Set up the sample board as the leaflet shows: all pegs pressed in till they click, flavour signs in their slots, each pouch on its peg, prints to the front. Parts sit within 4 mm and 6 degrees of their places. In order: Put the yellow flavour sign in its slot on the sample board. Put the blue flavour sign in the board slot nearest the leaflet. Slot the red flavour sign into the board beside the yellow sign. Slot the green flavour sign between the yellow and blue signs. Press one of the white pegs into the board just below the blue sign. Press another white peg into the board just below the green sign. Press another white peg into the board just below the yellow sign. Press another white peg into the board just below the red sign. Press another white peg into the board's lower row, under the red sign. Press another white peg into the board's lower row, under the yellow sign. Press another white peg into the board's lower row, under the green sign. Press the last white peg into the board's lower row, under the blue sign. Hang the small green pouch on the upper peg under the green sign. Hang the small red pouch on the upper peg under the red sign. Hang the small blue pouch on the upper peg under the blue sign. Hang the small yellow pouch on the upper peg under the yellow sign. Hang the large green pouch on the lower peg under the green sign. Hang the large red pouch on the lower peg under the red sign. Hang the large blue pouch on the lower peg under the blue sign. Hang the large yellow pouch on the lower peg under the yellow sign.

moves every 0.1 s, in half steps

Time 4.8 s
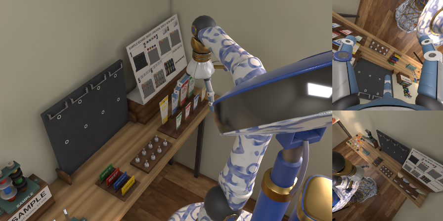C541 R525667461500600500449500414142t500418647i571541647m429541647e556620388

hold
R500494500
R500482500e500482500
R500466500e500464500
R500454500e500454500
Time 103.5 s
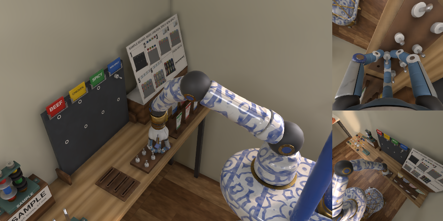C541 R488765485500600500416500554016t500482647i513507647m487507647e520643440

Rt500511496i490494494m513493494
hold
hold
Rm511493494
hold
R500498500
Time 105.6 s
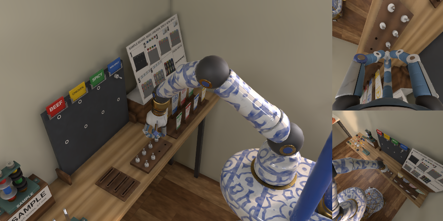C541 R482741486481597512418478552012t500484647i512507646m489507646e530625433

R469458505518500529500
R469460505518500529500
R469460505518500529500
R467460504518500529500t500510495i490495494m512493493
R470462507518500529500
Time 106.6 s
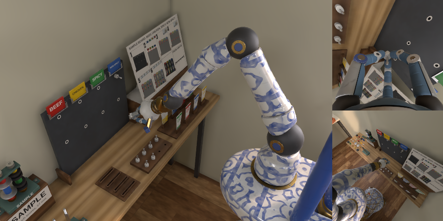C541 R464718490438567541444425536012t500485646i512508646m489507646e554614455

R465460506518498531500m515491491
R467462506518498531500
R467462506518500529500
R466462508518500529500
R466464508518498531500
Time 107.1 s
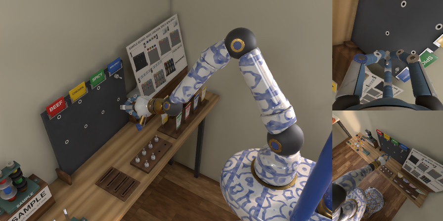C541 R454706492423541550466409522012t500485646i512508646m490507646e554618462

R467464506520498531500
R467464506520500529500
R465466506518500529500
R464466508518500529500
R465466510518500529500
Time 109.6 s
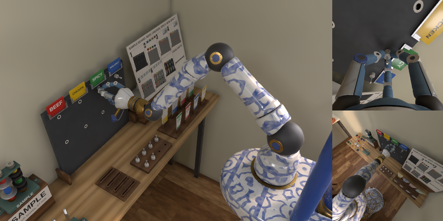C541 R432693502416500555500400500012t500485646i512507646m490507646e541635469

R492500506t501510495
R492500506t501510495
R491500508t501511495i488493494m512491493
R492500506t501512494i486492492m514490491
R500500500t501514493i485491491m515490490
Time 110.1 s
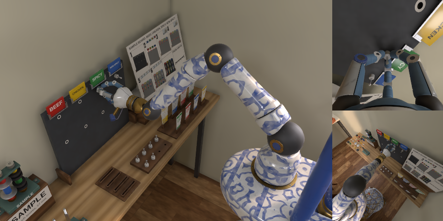C541 R430693503416500554500400500011t500485646i512507646m490507646e541636469

Rt502514493i484491491m516489490
Rt502514493
Rt502514493
Rt502514493
Rt502514493i485490491
Rt502514493m515489490
R497500501t501510495i489493494m511492493
R497500503t501510495
R494500505t501511495m512491493
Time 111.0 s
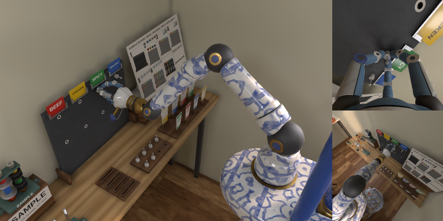C541 R430693503416500554500400500012t500485646i512507646m490507646e541635469

Rt501513494i487492493m514490492
R492500506t501514493i486491491m515489490
R489500507t501515493i485490491m516489489
R489500507t502514493
R489500507t502515493
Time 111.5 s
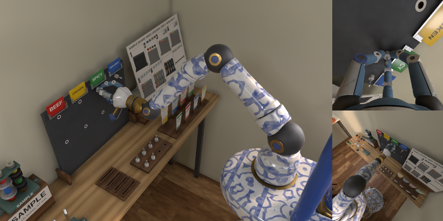C541 R430692503416500554500400500011t500485646i512507646m490507645e540636469

R487500507t502515493i486491492
R487500508t502515493
R489500507t502515493m515489490
R489500509t502515493
Rt502515493
R487500508t502514493
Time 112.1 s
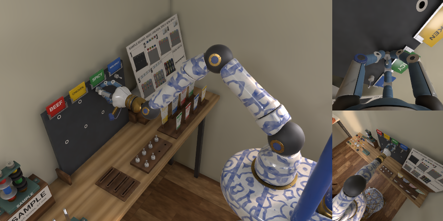C541 R429692504416500554500400500011t500485646i512507646m490507646e540636469

Rt502514493
Ri484490490m516489490
hold
R491500508
R494500505
R499500502
R502500501
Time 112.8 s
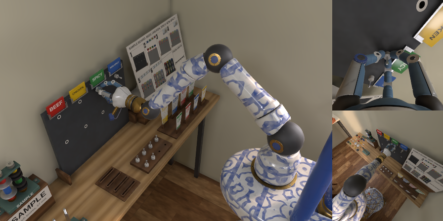C541 R429692504416500554500400500011t500485646i512508646m490507646e540636469

R503500499
R505500497
Rt500513494i486491492m515490491
R505500497t500514493i485490490m516489489
hold
Ri484490490
Ri485490491m516490490
Rt500507497i493495496m508495496
R503500499t500499500i500500501m500500501
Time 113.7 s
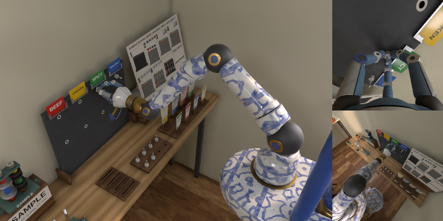C541 R429693503416500555500400500012t500485646i512508646m490507646e540636469

Ri501500500m499500500
Rt500498500i501501500m499501500
R503500499t500498500i501501499m498501499
R508500496t500497499i502501499m497501499
R514500490t500496499i505502499m494503499
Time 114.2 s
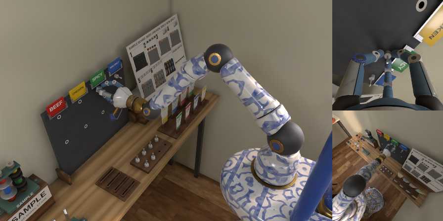C541 R430693503416500554500400500018t500481647i515510646m487509646e541635469

R521498486t500497500i504502500m494502500
R526496483i503501500
R529498482i501500501
R529500482
R524500484
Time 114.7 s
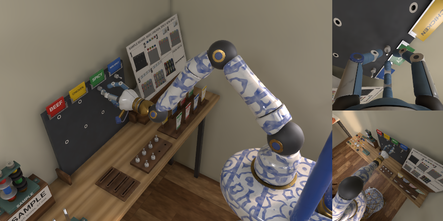C541 R437692499416500554500400500027t500478647i519511647m482511646e543631468

R516500490
R508500496
hold
hold
R511500493i501500500m499500500
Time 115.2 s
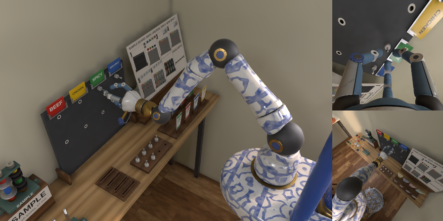C541 R439693497416500554500400500026t500478647i518511647m482511646e544630468

R521500486t500499500i501501500m498501500
R532506479497500497500
R537514476494500492500t500498500i501501500
R534522479488500484500e523476495
R530530484484500476500i502501500m499501500
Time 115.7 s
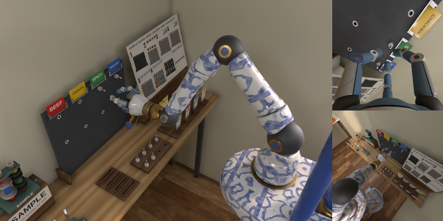C541 R447696492416508554494400504030t500477647i520512647m480512646e547626466

R527536488482500471500t500499500
R526538485482500471500t500499500m499501500
R524538484482500471500
R525536487482500471500t500499500i501500500m499500500
R525536487480500471500t500499500m499500500
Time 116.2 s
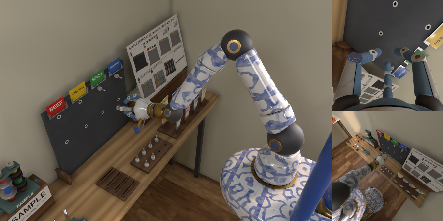C541 R454706489422536551469407519033t500475647i521512647m479513646e552619462

R527538488480500471500t500499500
R524538489482500471500t500499500i501501500m499501500
R523538488482500471500
R525538487482500471500
R526538485480500471500
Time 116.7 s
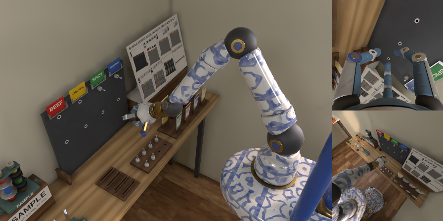C541 R461718485435563542447422534036t500474647i522513647m478513646e553615457

R525538487480500471500
R524540489482500471500e475494459
R523536488483500474500
R518530491486502477500e481504479
R518528491486502477500e502516532
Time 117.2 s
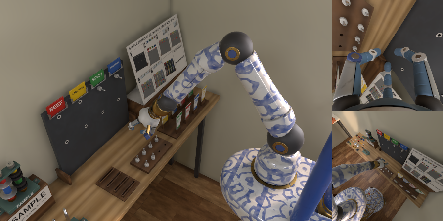C541 R467727482452582531431443544036t500474647i523513647m478513646e548614448

R526540489481500473500
R528544486480500471500
R526542485480500471500
R523540486480500471500
R524540489479498473500
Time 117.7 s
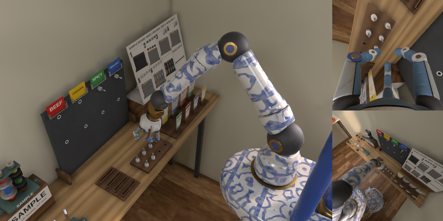C541 R474738478475595517420469552036t500474647i523513647m478513646e550623465

R523540488481498473500
R523540488482500471500
R520546490483500474500
R516556490485500481500e472550523
R510564495492500487500
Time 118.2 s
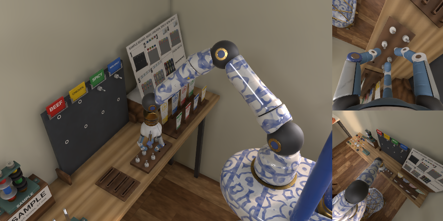C541 R480751475497600501416497554036t500474647i523513647m478513646e545636475

R505566497
R502558501
R500544500
R500526500
hold
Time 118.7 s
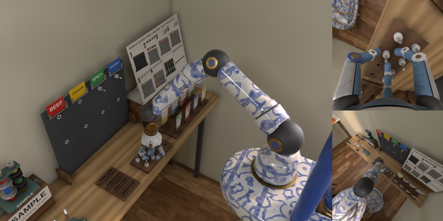C541 R481764475500600500416500554036t500474647i523513647m478513646e540645477

R500502500
hold
hold
R502502501
R504506499t500503500i497498500m502499500
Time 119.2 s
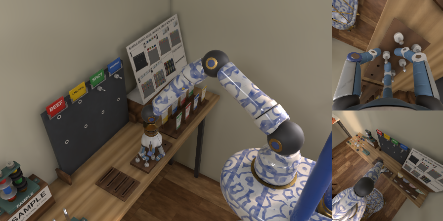C541 R481765475500600500416500554036t500474647i523513647m478513646e540645477

Rt500503499i496497498m503498499
Rt500507497i491494496m508495497
Rt500511495i485491493m514492494
Rt500508497i490494496m510494496
Rt500497503i504503503m497502503
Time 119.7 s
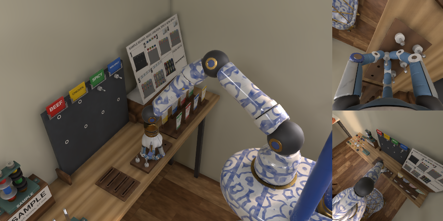C541 R481765475500600500416500554014t500483644i512507643m487508643e540646477

Rt500496502i504502502m497502502
Rt500502499i497498499m503498499
Rt500511495i486492493m513492493
Rm514492493
Rt500496502i504502502m497502502
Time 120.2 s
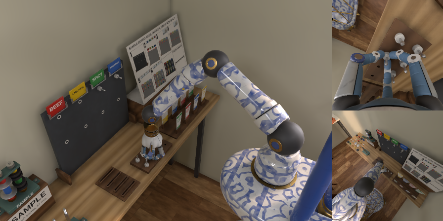C541 R481765475500600500416500554012t500483644i511506643m488507644e540646477

Rt500501500i499499500m502499500
Rt500506497i493496496m508495496
Rt500509496i488494494m512493494
Rt500509496i488494494m512493494
Rt500505499i494497498m506496497
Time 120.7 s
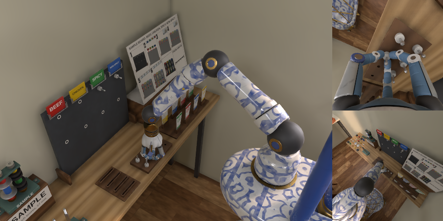C541 R481765475500600500416500554012t500483644i511506644m488507644e540646477

R500498500
R500494500i494496497
R500490500
R500486500
R502482501
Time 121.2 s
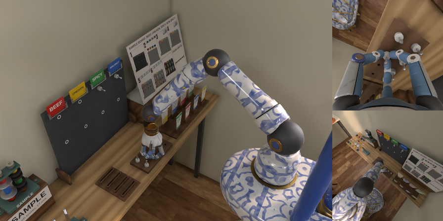C541 R481763475500600500416500554013t500483645i511506644m488507644e540644477

R502478501
R500472500
R498468499
R498466499
R497464501
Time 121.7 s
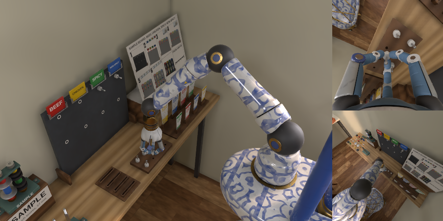C541 R481755475500600500416499554013t500483645i511506644m488507644e543640476

R496456501501500503500
R488450498506500508500
R478452497511500518500
R468456496517500524500
R464456495519500527500e503448451
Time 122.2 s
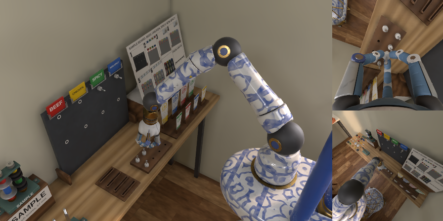C541 R475743474486598510417483553013t500483645i511506644m488507644e547630471

R463458497518500529500
R463458497518500529500
R463458499518500529500t500506497m506497497
R461458496520500529500
R461458496520500529500t500507497i493495496m508497496
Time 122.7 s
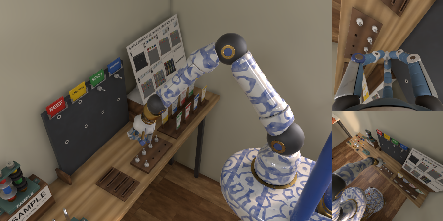C541 R464732474461588526425453547013t500483645i511506644m488507644e546619456

R463458497518500529500t500508496i491494495m509495495
R465458497519500527500t500509496i489493494m511494494
R466458496519500527500
R461458496520500529500
R459458498520500531500
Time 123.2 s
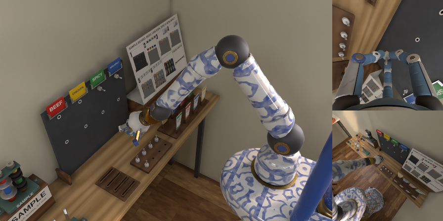C541 R455722473442573537438431539012t500483645i511506644m489507644e545615443

R459458496518500531500
R459458496518500531500
R461458498520500531500
R461460498520500529500
R461462498520500529500
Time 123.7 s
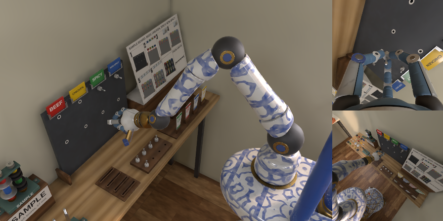C541 R443709473425545548462411524012t500483645i511506644m489507644e543617447

R461460498520500529500
R461460496520500529500
R461462496520500531500
R461462498518500531500
R461464498518500529500
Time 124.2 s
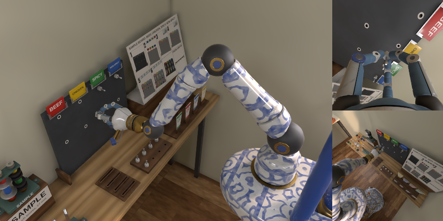C541 R432697472417516553487401509012t500483645i511505644m489507644e536623447

R461466503519500527500t500509495i489494493m509493494
R459474510515500519500
R459484518508500513500
R464492520
R474498517
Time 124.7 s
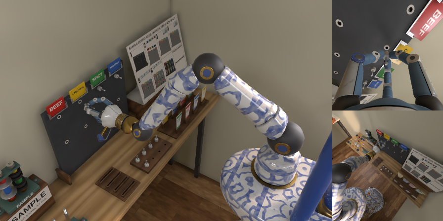C541 R422692475416500554500400500012t500483645i510506644m488507644e529631447

R487500508t500509496i490495494m510493494
hold
hold
hold
R499498502t500510495i489494493m511493493
R494498505
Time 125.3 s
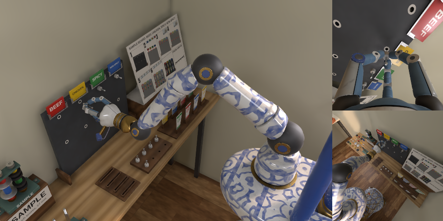C541 R421692476416500554500400500012t500483645i510506644m488506644e529632447

R492498506
R492500506501500498500
R494500506
R494498506499502497500
R492498506
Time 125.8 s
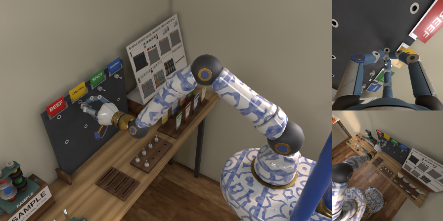C541 R419692477416501554499400500011t500483645i510506644m488506644e528633448

R492498506
R492500506
R491498508
R492500506
R492500506
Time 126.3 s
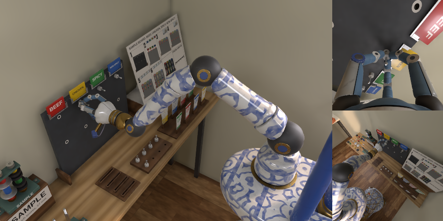C541 R417692479416502555499400501011t500483645i510506644m489506644e527634448

R492500506
R492500506
R494500506
Ri490493494m511492494
R497498503
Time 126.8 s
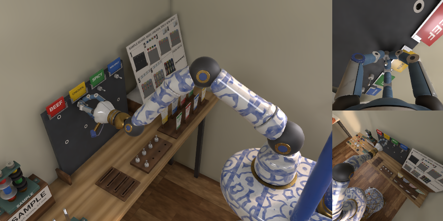C541 R415692480416502554498400501011t500483645i510506644m488506644e527635448

hold
R500500500
hold
R499500502
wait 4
R497500503
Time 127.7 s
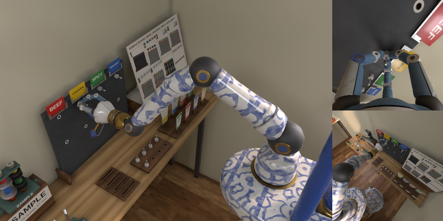C541 R415692480416502554498400501011t500483645i510505644m488506644e527635448

R494500505
R494500505
R492500506
R489498507
R489498507
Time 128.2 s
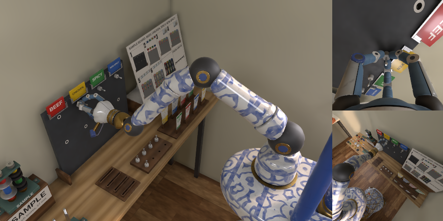C541 R415692480416502554498400501011t500483644i510505644m489506644e527635448

R489500509
R488500511
R486500510
R489500509
hold
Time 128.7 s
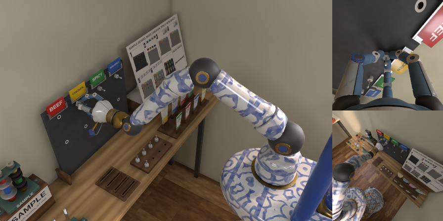C541 R414692481416502554498400501011t500483644i510505643m489506644e526636448

hold
R494500505
R497500503
R499500502
R502500501
R503500499
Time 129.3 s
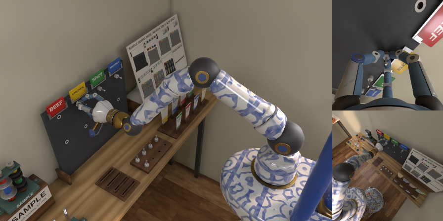C541 R414692480416502554498400501012t500483644i511505644m489506644e526636448

R504500499
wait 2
Rt500508497i492495496m508493495
R502502501t500503499i497498499m503498499
Rt500499500i501500500m499500500
Ri501500500m499501500
R505500497t500499499i501500499
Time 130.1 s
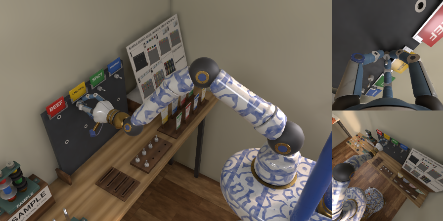C541 R415692480416502554499400501015t500482645i513507645m488508645e526636448

R508500494
R516500488
R524500484t500501501i501501500m498500500
R529498482t500499502i504503502m496502501
R529498482t500498502i505504502m495502501
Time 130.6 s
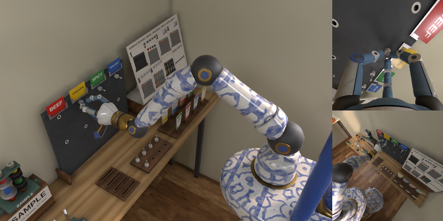C541 R420692477416502554498400501017t500482645i514507644m486508645e528632447

R526498483m496502501
R521500486t500498501i503502501
R513500492m498501501
hold
hold
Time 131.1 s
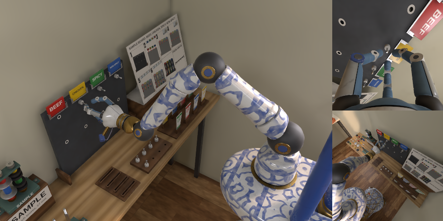C541 R424692474416502554498400501025t500479647i518510646m482510646e530630446

hold
R511500493t500499500i501501500m499501500
R521500486t500498500i502501500
R533504481497500497500m499501500
R540512481494500492500t500498500m499501500
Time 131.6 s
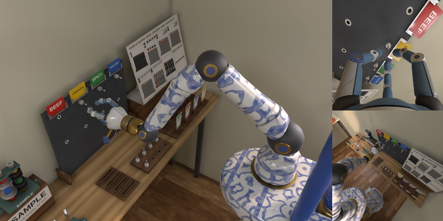C541 R429693471416504554497400502029t500477647i520511646m481511647e531628445

R538524485490500484500
R534532492484502476500i501501500m498501500
R531536495481500473500t500499500
R531536495482500471500t500499500i502501500
R533538496482500471500
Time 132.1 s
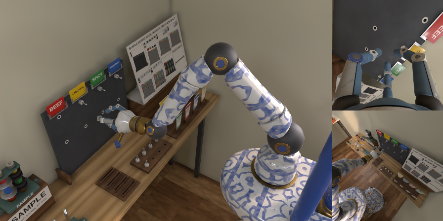C541 R438703469420529552475404515032t500476647i521512646m479512647e537621444

R533538496482500471500t500499500m499501500
R532538498480500471500t500499500e522482503
R530538497480500471500t500499500i501501500
R530540497482500471500t500499500m499500500
R531538495482500471500
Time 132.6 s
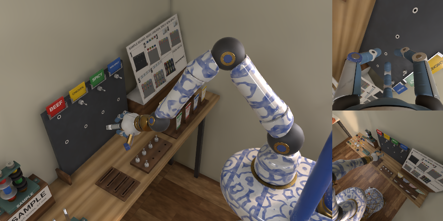C541 R447714468431556545452417530035t500474647i522513646m478513647e542617444

R531538495482500471500
R530538497480502471500
R530538499480502471500
R530538497481500473500
R530538497481500473500e496504501
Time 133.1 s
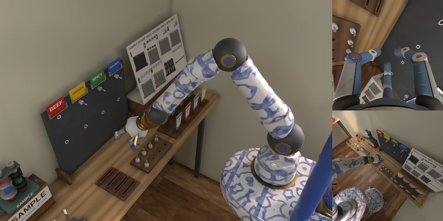C541 R456725467448578534434438542036t500474647i523513646m477513647e542615440

R530538499482500471500
R530540497482500471500
R533542496482500471500
R530542497482500471500
R530542497480500471500
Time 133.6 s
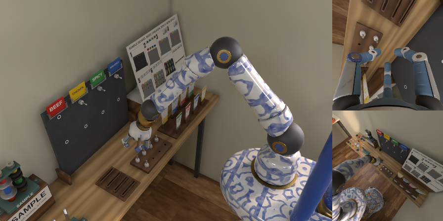C541 R464736466470593520422464550036t500474647i523513646m477513647e542621453

R530542497479500473500
R532542498479500473500
R530542497482498471500
R528544496481498473500
R524552497484500478500
